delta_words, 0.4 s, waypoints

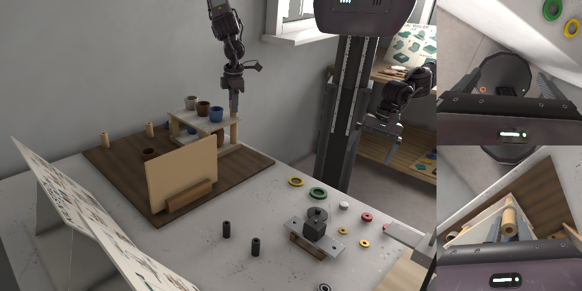R 51 441 1072, 1 100 0, 22 0 -98, 27. L 484 533 889, -26 96 -11, -90 -20 40, 110. Base. Camera 1322, -1 49 87, 100 1 0

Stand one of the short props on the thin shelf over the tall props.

R right 1 down 8 near 1 ccw 1 open 15 L right 0
